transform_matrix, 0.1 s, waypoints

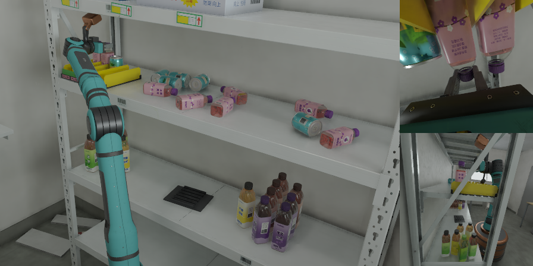R 750 519 654, 99 -11 -7, 11 99 1, 30. Base. Camera -874 -624 1043, 86 33 -40, 38 -92 5
matrix: -0.071 0.113 0.991 0.750 0.022 0.994 -0.111 0.519 -0.997 0.014 -0.073 0.654; gripper: 0.030
base: 0.000 0.000 0.000

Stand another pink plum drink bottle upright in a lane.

matrix: -0.064 0.116 0.991 0.752 0.010 0.993 -0.115 0.519 -0.998 0.002 -0.065 0.650; gripper: 0.041
base: 0.001 -0.001 0.000
